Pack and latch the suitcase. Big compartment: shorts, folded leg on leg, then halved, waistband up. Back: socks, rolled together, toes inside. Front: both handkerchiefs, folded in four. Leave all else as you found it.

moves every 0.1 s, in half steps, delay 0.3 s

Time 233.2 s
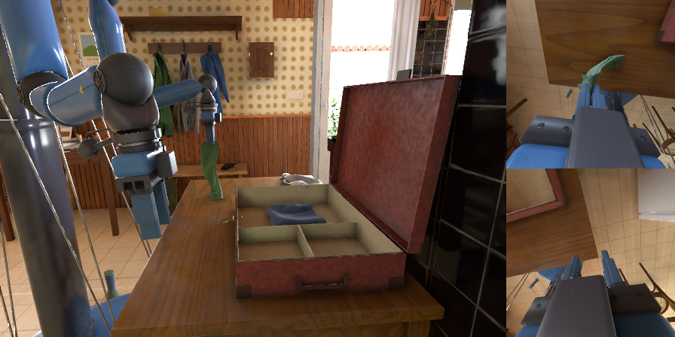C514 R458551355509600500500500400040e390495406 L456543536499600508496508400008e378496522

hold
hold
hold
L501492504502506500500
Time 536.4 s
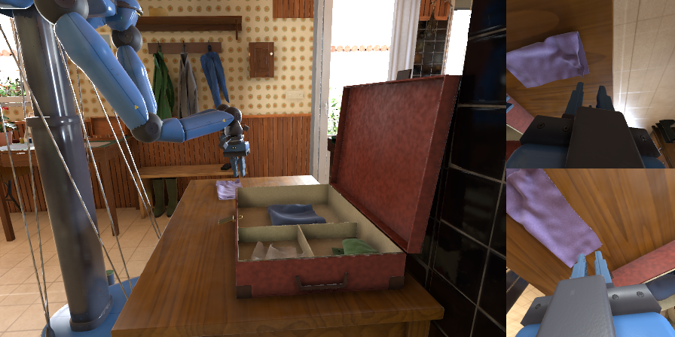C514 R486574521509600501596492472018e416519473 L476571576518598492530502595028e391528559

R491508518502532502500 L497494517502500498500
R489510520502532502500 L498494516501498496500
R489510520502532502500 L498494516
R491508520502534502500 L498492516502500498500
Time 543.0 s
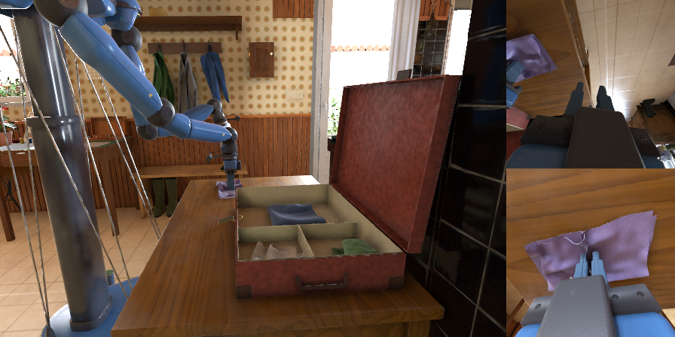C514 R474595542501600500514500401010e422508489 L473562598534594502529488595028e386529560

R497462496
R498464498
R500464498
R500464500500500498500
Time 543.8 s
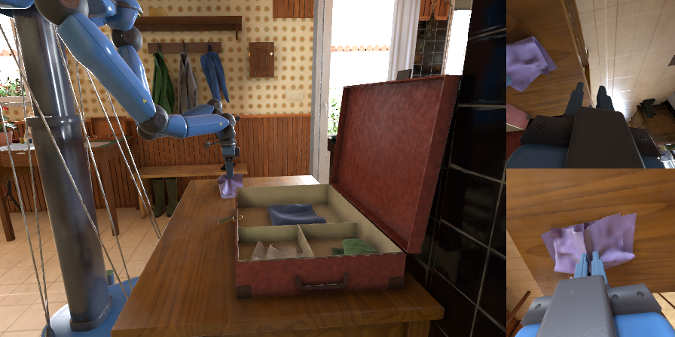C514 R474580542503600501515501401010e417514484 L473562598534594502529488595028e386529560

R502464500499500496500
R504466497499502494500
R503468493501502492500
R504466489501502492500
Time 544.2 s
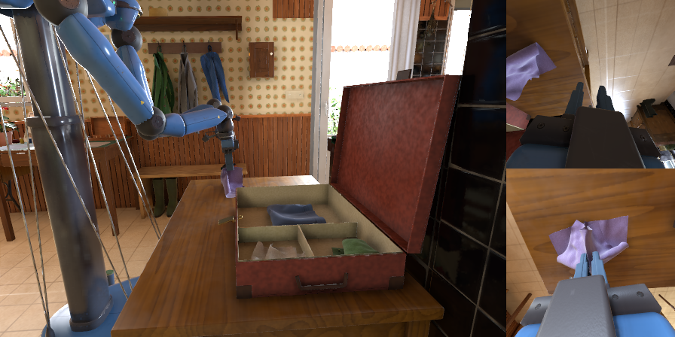C514 R474572541507600502515501401010e415515483 L473562598534594502529488595028e386529560

R504466485501502492500
R504474487
R503484491499500496500
R504490497
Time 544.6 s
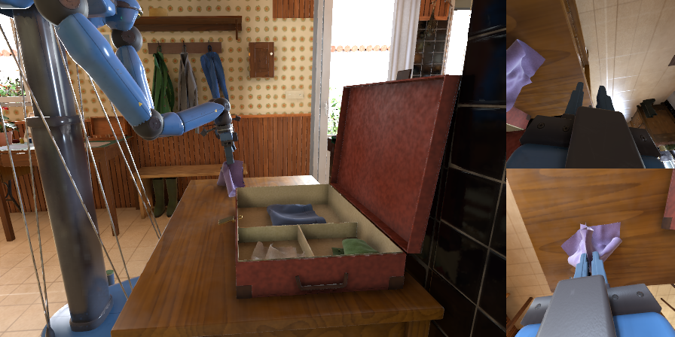C514 R475564540513599502513500401010e414516481 L473562598534594502529488595028e386529560

hold
hold
hold
hold
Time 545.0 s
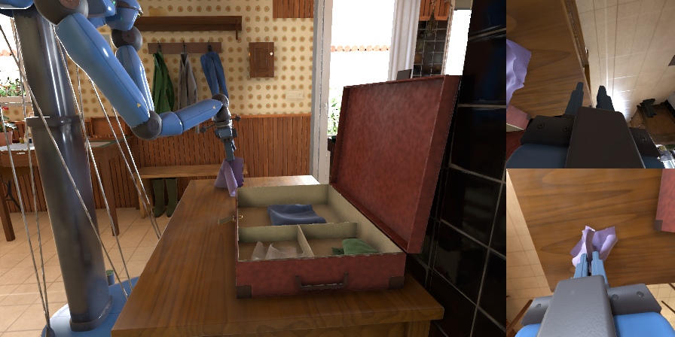C514 R476561538515599502513500401010e413517480 L473562598534594502529488595028e386529560

hold
hold
R496504499 L500498500504508499505
R494506499 L500498502508518499500
R491508497 L501498504510526498500
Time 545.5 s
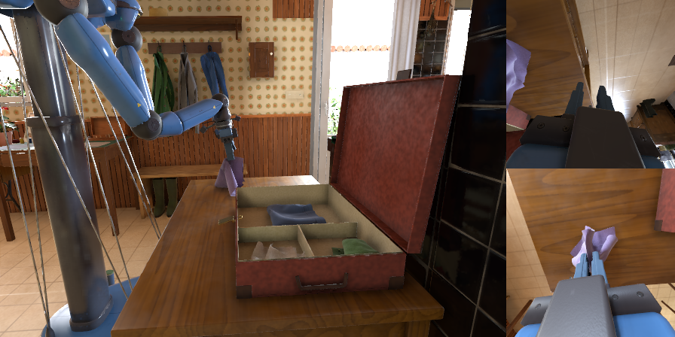C514 R476561538515599502513500401010e413517480 L473562598534594502529488595028e386529560

R488510498502502498500 L503498504512532498500
R488512498 L502500502512534498505
R487512496500500498500 L502500502512532500497
R487512496 L503498504512532500500
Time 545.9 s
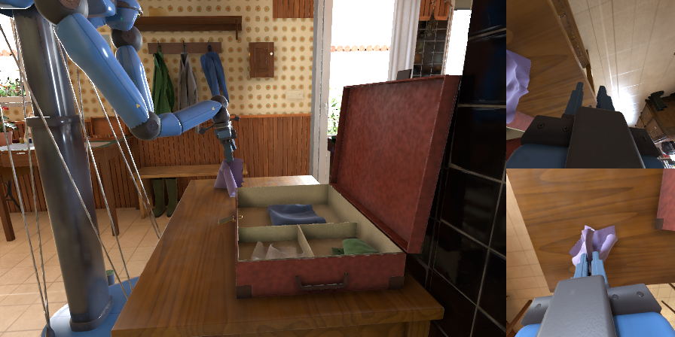C514 R474563538516599502513500401010e412518480 L473562598535594502542482589033e386529560

R489512496500500498500 L503498504512534498500
R489512496 L503498504514534498507
R487512496 L502498502514534500500
R488512498500500498500 L502498502512534500500
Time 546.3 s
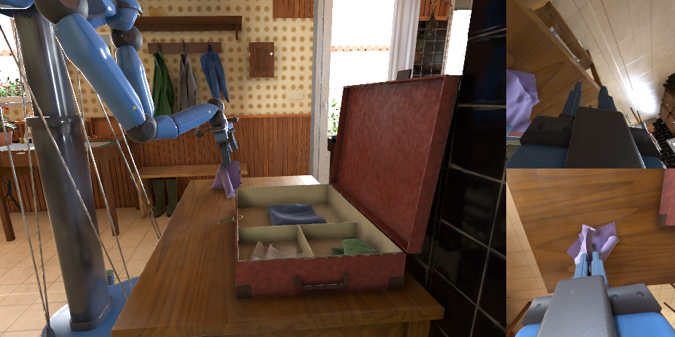C514 R472566537517599502512500401010e409520478 L474562599536593502563474573033e386529560

R490512498 L502498502512532500500
R488512498 L502500502512532498500
R488514498502500498500 L502500502514534498500
R485516496 L500500500514532500500
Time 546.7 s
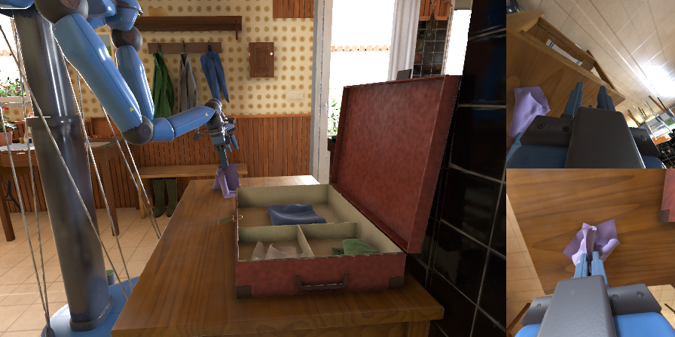C514 R469568536518598502512500401010e407521476 L475562599537593502580468551030e386529560

R483516497 L502500498514532498500
R484516498500500498500 L501500496514532498500
R484518498 L501500496514532498500
R483518497500500498500 L501502496514532498500
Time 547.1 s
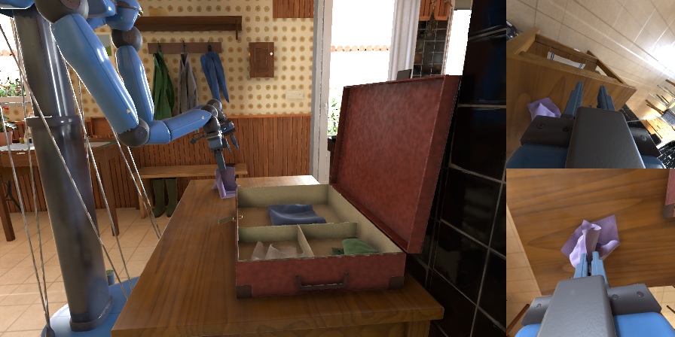C514 R466572536519598503512500401010e404522474 L475562599538593502589463526030e386529560

R486518498502500498500 L501502496516532498500
R486516498502500498500 L501502496516532498500
R483516497500500498500 L501502496514532498500
R484516498500500498500 L501502496514534498500
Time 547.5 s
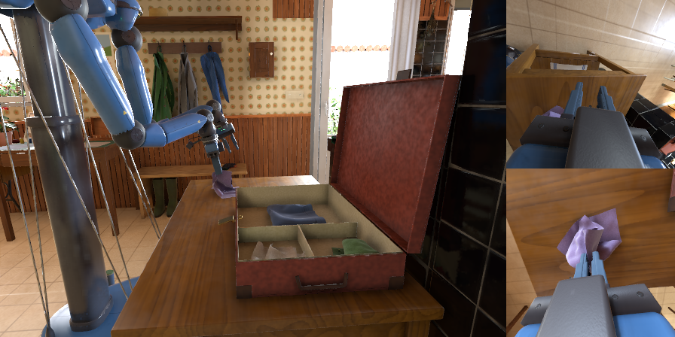C514 R463576535521598503512500401010e401524472 L476562599540592502592460499030e385529559

R484518500500500498500 L502500498514534498500
R484518498500500498500 L502500498514532498500
R483516497502500498500 L501502496516532498500
R485514496502500498500 L501504492516532500500
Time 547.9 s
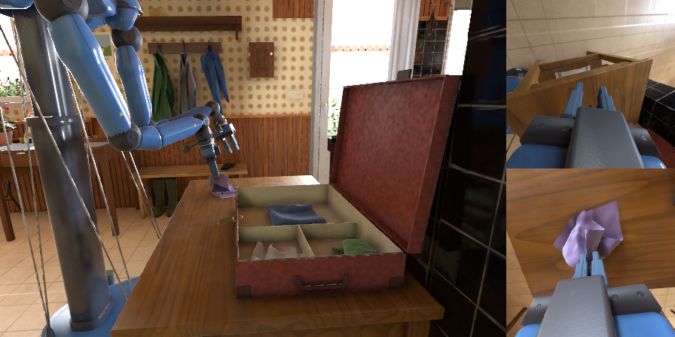C514 R459579535522597503512500401010e399525470 L476563598542591502587461471030e383529558

R486514498 L500504490518530501500
R486514500500500498500 L500504490520528501500
R488514500 L500506490520528499500
R490512498 L500506490518530499500
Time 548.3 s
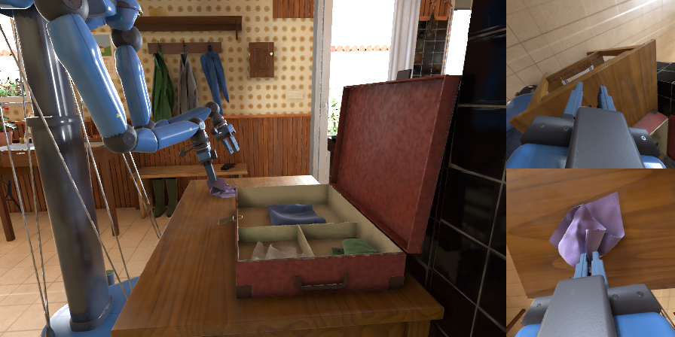C514 R456583534524597503512500401010e396526468 L476563596543590503577465447030e382529558

R488512498500500498500 L500504490520530501500
R488514500 L500504490520530501500
R488514498 L498504490520530499500
R490512498 L498506490518530499500
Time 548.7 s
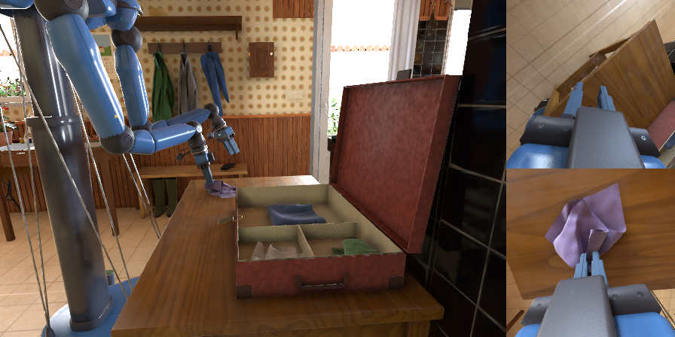C514 R453586534525597503512500401010e394527466 L477564594544590507563475426030e380530556

R490512500502500498500 L500506488518530501500
R488514500 L500506488520528501500
R488514498500500498500 L500504490520528499500
R490510500 L499504492514522500500
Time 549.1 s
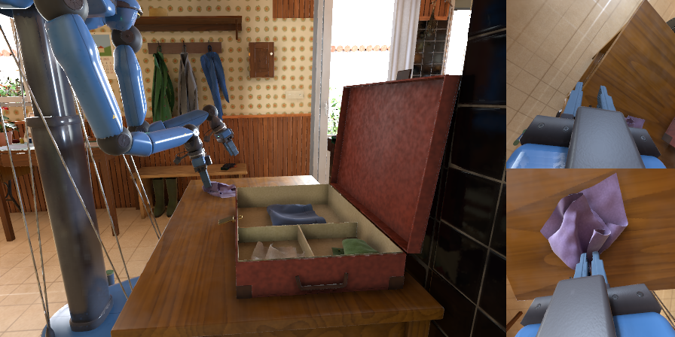C514 R451589534526597503512500401010e393527465 L477566592546588510543488411030e378530555

R492506499 L499502494510516500500
hold
hold
hold
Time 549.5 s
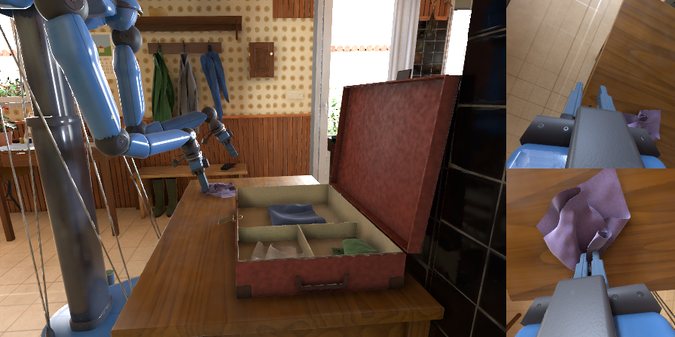C514 R448592534527596503512500401010e392527464 L476567589547587513526500403030e375530554

L500500500
hold
R500500500500500500518
hold
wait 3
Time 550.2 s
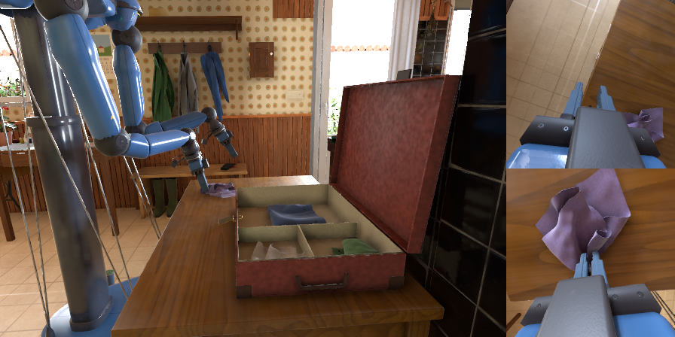C514 R448592533527596503512500401010e391528464 L477567589548587513524501403030e375530554

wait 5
R506484499500498498504 L495504493500498500500
R514468498501496494500 L488508486500494500500
R519454495501496492500 L481512481500492500500
R525448494501496492500 L478514477500490500500
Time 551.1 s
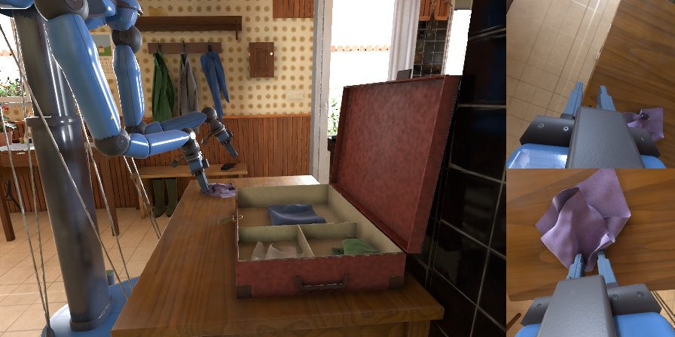C514 R448592533527596503512500401028e391528464 L477567589548587513524501403030e375530554

R535458493501496492500 L478514475500490500500
R543476489500496490500 L480512477500492500500
R552494486502498490500 L481510481500494500500
R558508485502498488500 L483508482500494500500
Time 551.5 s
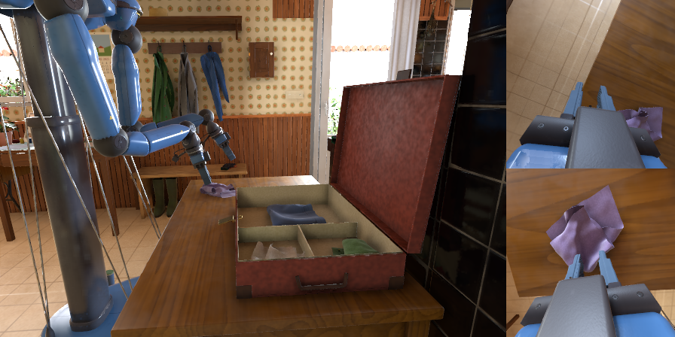C514 R452583533532595505515500401032e391528463 L473570585546587516530501405030e370529552

R560512483502496488500 L483508482500494500500
R560514481502496488500 L483508480500494500500
R560512481502496488500 L481508481500494500500
R556512481502496490500 L483508482500494498500
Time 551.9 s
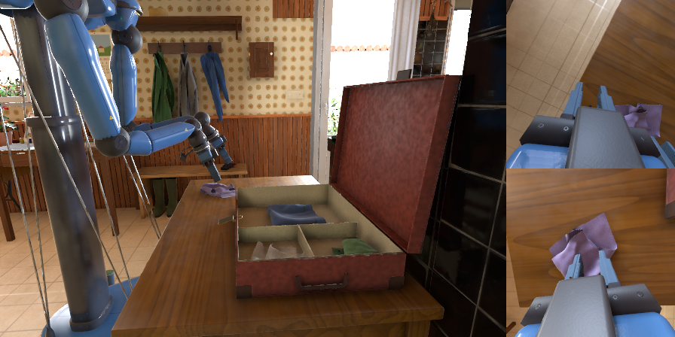C514 R464581530539592507517500402032e393528462 L469572581546587518535501406030e364529551

R544510485501498492500 L488506486
R531506489501500494500 L490504489500498500500
R516502496 L495502495
R504500499500500498500
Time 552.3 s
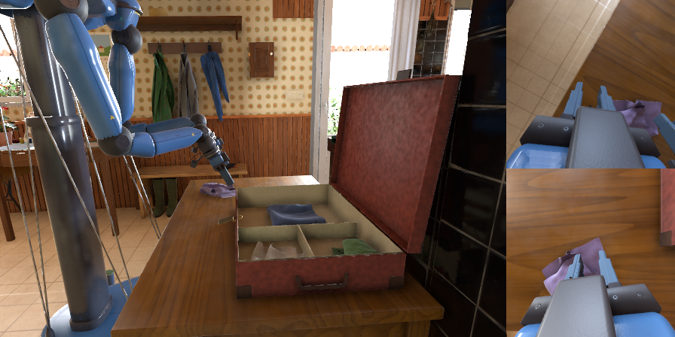C514 R477584526546588510521500402032e395527462 L465574576545587520539501408030e360528552

hold
hold
hold
R500506502500498500496
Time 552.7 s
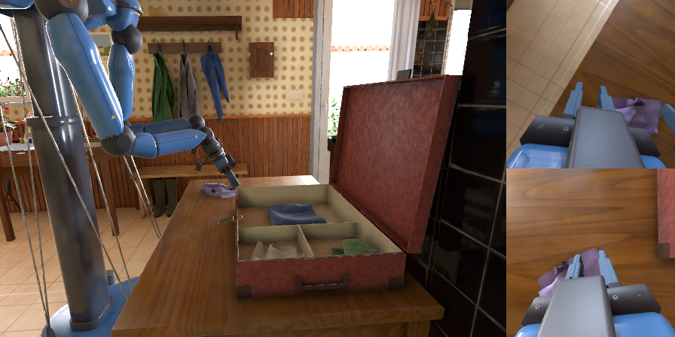C514 R481585525549587510521500402032e396527462 L464574575545587521540501408030e358528552

R503516504
R503524506500498500500
R503528508500498500500
R501530506500496500500
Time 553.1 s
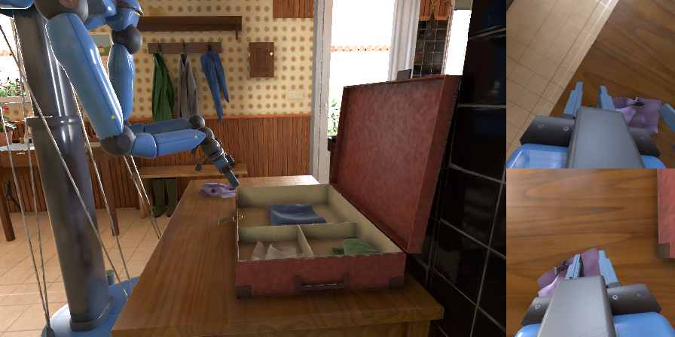C514 R481585525549587510521500402032e396527462 L464574575545587521540501408030e358528552

R501530506
R501522504500498500500
R501514504
hold
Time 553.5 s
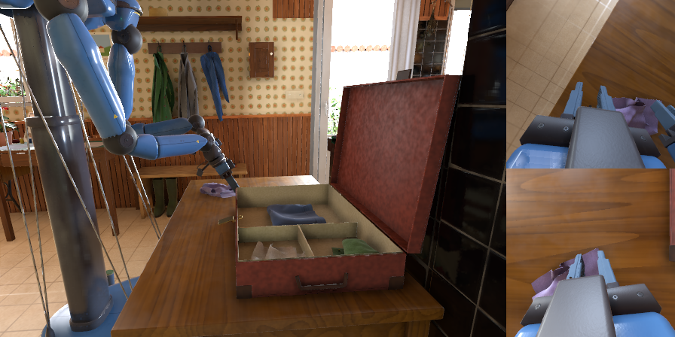C514 R482591526549587511523500403028e398527464 L464574575545587521540501408030e358528552

hold
R500508498
hold
hold
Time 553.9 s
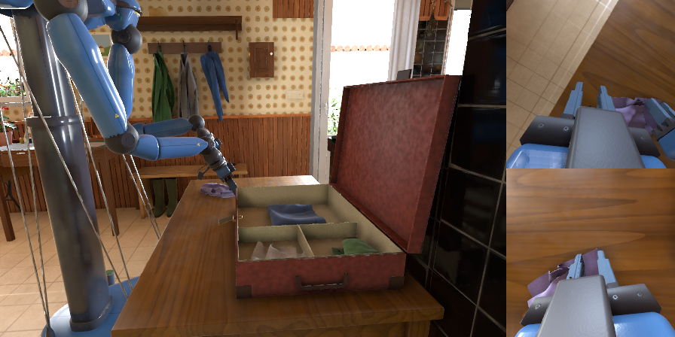C514 R482594527549586512524499403028e399526465 L464574575545587521540501408030e358528552

R500506498
R500502498
hold
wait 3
R500500500
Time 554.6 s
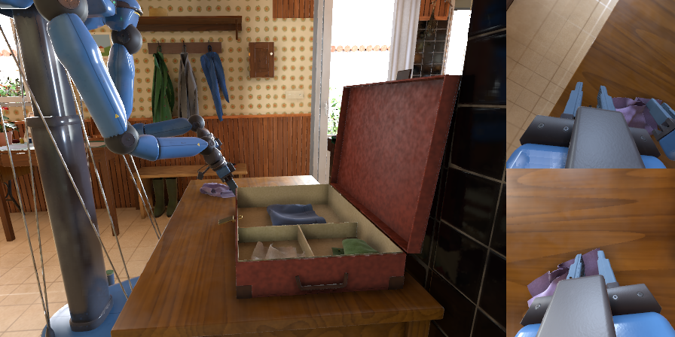C514 R482594527549587512524500403028e399526465 L464574575545587521540501408030e358528552

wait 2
R500502498500500500490
R500502498500500500490
R498500500500500500490
R500502500
R500502500500500500490
R500502500500500500491
R500500500500500500492
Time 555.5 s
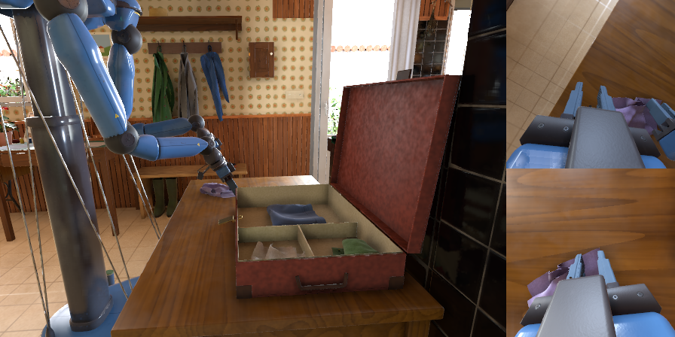C514 R482594527549587512524500403026e399526465 L464574575545587521540501408030e358528552

hold
R500502500500500500495
hold
hold
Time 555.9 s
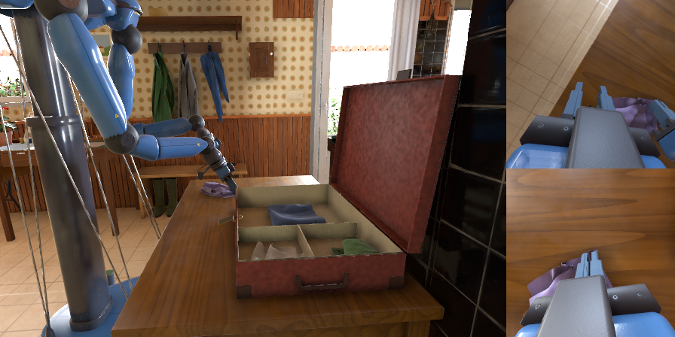C514 R482594527549586512524500403006e399526465 L464574575545587521540501408030e358528552

hold
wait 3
R505494491502500502500 L503504491498498500503
R508486485504502501500 L505508483498496498500
R511478480506504501500 L509512476496492499500
